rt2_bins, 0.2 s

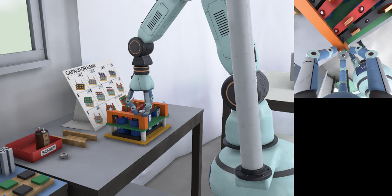R 361 -28 131, 0 1 -100, -93 -37 0, 35, tips 0 -26 146, 22 13 146, -22 13 146. Base. Camera -218 948 493, 48 -84 -26, -87 -49 -2

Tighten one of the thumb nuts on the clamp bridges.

0 128 128 128 127 127 218 189 128 128 128 129 128 129 128 128 128 128 128 128
